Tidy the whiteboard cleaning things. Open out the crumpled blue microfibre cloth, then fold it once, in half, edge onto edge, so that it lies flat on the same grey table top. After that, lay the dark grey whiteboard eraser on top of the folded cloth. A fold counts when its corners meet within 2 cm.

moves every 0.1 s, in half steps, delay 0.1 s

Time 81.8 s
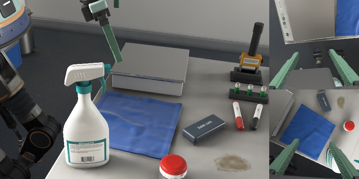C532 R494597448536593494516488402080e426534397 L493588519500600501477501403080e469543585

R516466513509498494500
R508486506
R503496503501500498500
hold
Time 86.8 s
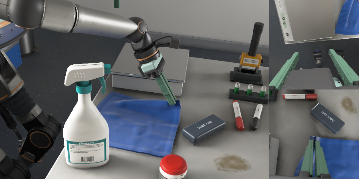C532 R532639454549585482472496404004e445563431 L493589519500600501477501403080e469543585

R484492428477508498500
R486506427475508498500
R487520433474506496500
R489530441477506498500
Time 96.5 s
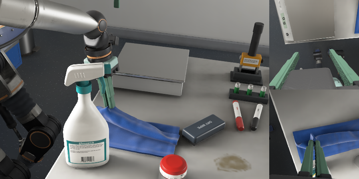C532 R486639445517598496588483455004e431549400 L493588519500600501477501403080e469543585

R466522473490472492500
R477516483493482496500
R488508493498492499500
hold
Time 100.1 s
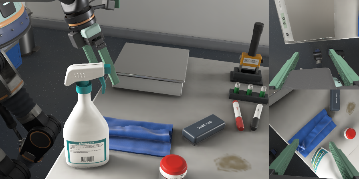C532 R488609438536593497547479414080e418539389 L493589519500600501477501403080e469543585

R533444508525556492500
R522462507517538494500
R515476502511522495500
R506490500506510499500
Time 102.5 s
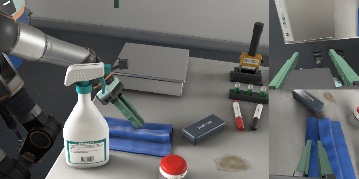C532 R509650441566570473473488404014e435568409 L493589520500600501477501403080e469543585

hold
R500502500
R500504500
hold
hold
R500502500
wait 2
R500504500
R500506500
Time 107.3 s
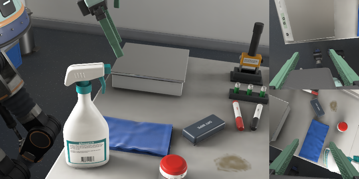C532 R494591440541591497509492401080e419529392 L493588519500600501477501403080e469543585

R541526516503510489460
R559534522504514484460
R574544525505516480460
R584552522507518478467
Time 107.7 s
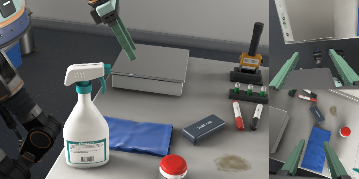C532 R505598444548588496500495400044e424531396 L493588520500600501477501403080e469543585

R584558514506516476500
R583562504504514474500
R581566492499510473500
R576568483498508474500
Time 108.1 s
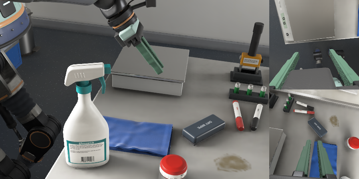C532 R521609446560580493489499401016e433541405 L493588519500600501477501403080e469543585

R573572478496508474500e525562535
R572572474496508474500
R567568473496508476500
R559564473497506478500
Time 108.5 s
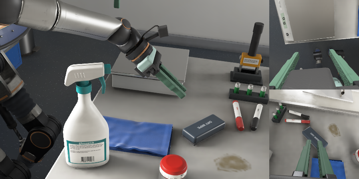C532 R539626442574566486483499402016e439554413 L493589520500600501477501403080e469543585

R545560474499504486500
R532554473
R523540478500500498500
R513526486
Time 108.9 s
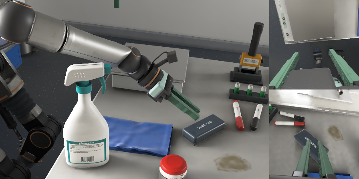C532 R547637437579560484480500402016e441568422 L493588519500600501477501403080e469543585

R506514492
hold
hold
hold
R501506498
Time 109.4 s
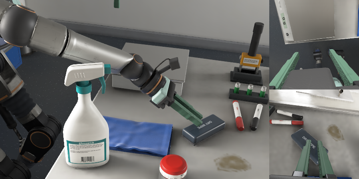C532 R549641435579559484480500402016e441572425 L493589519500600501477501403080e469543585

R501512498
R502516500
R504512499500498498500
hold
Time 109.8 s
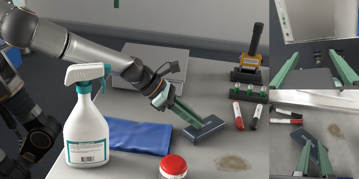C532 R550643435579559484480500402016e441573427 L493589519500600501477501403080e469543585

hold
R500500500
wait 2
R502504500
hold
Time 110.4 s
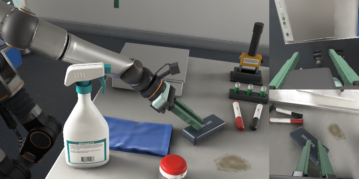C532 R550644435580558485481500402016e441574428 L493589519500600501477501403080e469543585

R500504500
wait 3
R500504500
hold
hold
R497504511500506502500
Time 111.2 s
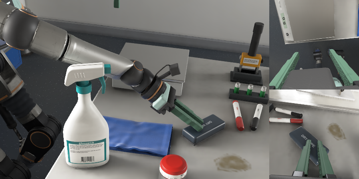C532 R550644435580558485481500402016e441575429 L493588520500600501477501403080e469543585

R493504520501514504500
R487506532501520506500
R486506534501522506500e508500549
R485506539502522508500
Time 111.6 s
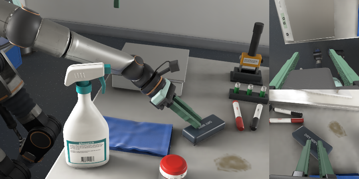C532 R549644439577560478473500404016e442575432 L493589520500600501477501403080e469543585

R483508539504524509500
R481508538505522511500
R481506538505520513500
R485502533505518511500
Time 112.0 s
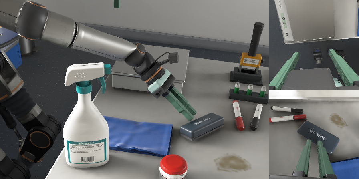C532 R545645447569565468457500410016e443576444 L493589520500600501477501403080e469543585

R486500526504514507500
R489500513501508504500
hold
hold
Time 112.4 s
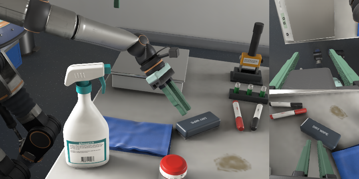C532 R543645452561570463448500414016e442576456 L493589520500600501477501403080e469543585

hold
R500486500
R498474499500498500540
R500464485501486504540
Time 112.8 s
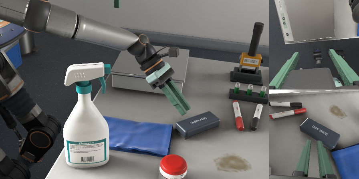C532 R543645452561570463448499414016e443575454 L493589520500600501477501403080e469543585

R505466480498470507540
R514476474496450507540
R520490472493438506540
R523494469492436502500
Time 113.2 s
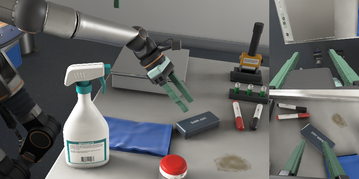C532 R544638449565572475468496405049e444568435 L493589520500600501477501403080e469543585

R520498474491442498500
R515496480493456496500
R509496487495474495500
R504498493497488497500
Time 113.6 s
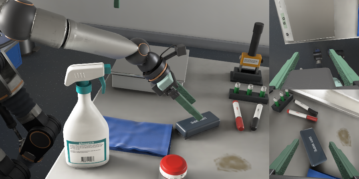C532 R548637443571571499509490401080e442568424 L493589519500600501477501403080e469543585

R501502498500496500500
hold
hold
R497512497500496500500
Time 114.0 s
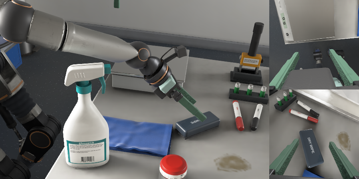C532 R548637442572570503514490402080e441568423 L493589519500600501477501403080e469543585

R497528495498492500500
R496544491498488500500
R497550495500484500500
R497546495500486500500
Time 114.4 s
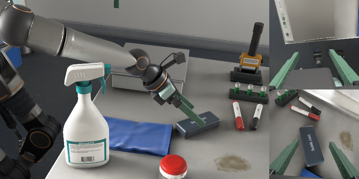C532 R548641441571570505518489402080e441572424 L493589519500600501477501403080e469543585

R498534499498488500500
R498518499
hold
hold
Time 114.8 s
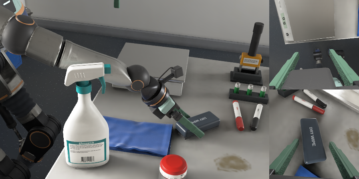C532 R547650441570570512527489404080e440579429 L493589520500600501477501403080e469543585

R502500500
hold
hold
R500500500500500500494
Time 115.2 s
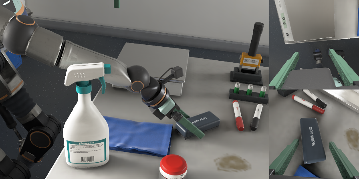C532 R547650441570570512528489405080e440579430 L493589520500600501477501403080e469543585

hold
R500500500500500500494
R500500500500500500494
hold
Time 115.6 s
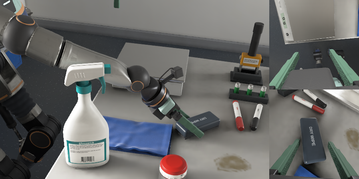C532 R547650441570570512528489405073e440579430 L493589519500600501477501403080e469543585

R500500500500500500494
hold
R500500500500500500494
hold
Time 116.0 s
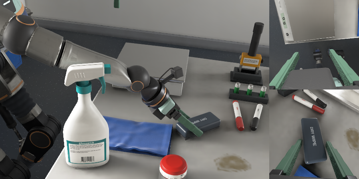C532 R547650441570570512528489405062e440579430 L493589519500600501477501403080e469543585

R500500500500500500494
hold
R500500500500500500494
hold
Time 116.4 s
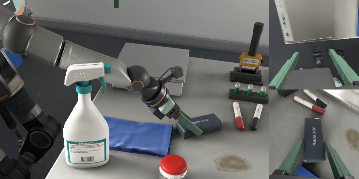C532 R547650441570570512528489405056e440579430 L493589519500600501477501403080e469543585

hold
R500488502502508500504
R499476504502516501500
R495470503502522501504
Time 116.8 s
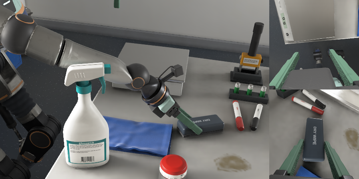C532 R547648441571570510524489403053e440578428 L493589519500600501477501403080e469543585

R490470502504526501500
R488468501506528500500
R484466500506528500500
R460470496506528500500
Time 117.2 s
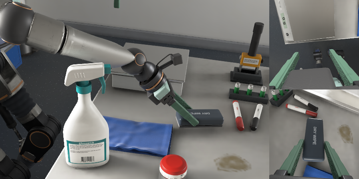C532 R545642441571571500508492401053e441569423 L493589519500600501477501403080e469543585

R432474492506528500500
R413476489508528498500
R400478488508530498500e462480429
R402486486508528498500e465486443
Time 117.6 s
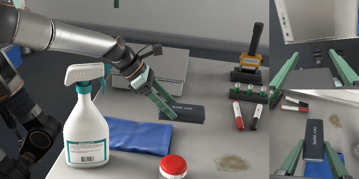C532 R529635439570570487485497401053e436563410 L493589519500600501477501403080e469543585

R403496483506526500500
R413510481504518501500
R421526481502510501500
R436538483500506500500
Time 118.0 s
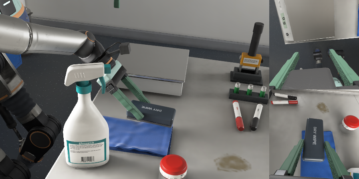C532 R509635436568570479469501405053e429562399 L493589519500600501477501403080e469543585

R455546486
R471544493e491518496
R487534497
R496522499
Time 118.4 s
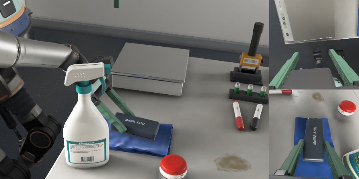C532 R500644433567570477468500405053e424567395 L493588519500600501477501403080e469543585

hold
hold
hold
R500502500
R500506500
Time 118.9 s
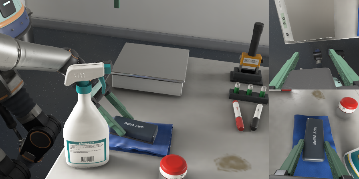C532 R500646433567570477468500405053e424568396 L493589519500600501477501403080e469543585

R500510500
R500510500
R500500500500500500504
hold
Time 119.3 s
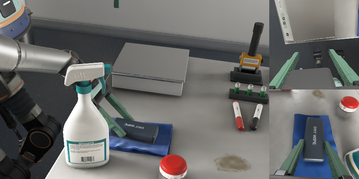C532 R500647433568570477468500405052e424569396 L493588520500600501477501403080e469543585

hold
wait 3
R500500500500502502516
hold
R500500500500500500500
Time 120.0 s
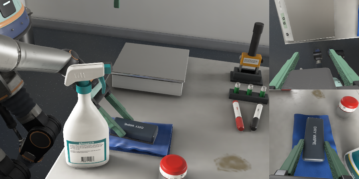C532 R500647433567570477467500405052e424569396 L493589520500600501477501403080e469543585

hold
hold
hold
R498490500
R492478502
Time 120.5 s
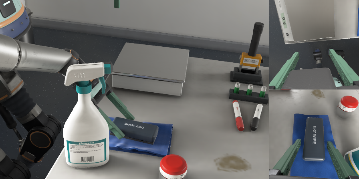C532 R500647433567571477467500406068e424569396 L493589519500600501477501403080e469543585

R485458506
R482442509500498502512
R483428513498494507500
R487422516496488516500e499438486
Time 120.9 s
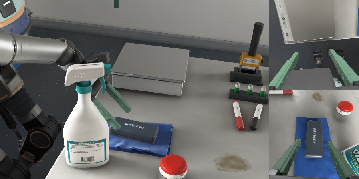C532 R498640434567571477467500405069e422565393 L493589519500600501477501403080e469543585

R495414522496478524500e502424491
R500410525497472530500e501422496 Le500500500
R500408525497468530500e498428499
R500410525499466529500e500432506
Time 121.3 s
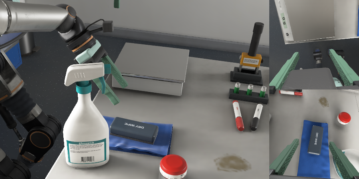C532 R496620438558580484483493402080e422550391 L493588519500600501477501403080e469543585

R500418525500468525500e500446508
R500428523501472520500
R498450515501482514500
R500470508500488510500
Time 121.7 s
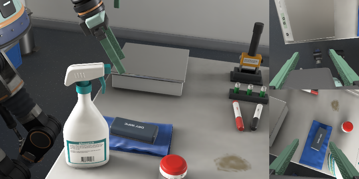C532 R496602443545589496507492401080e422539392 L493589520500600501477501403080e469543585

R501488504
hold
hold
hold
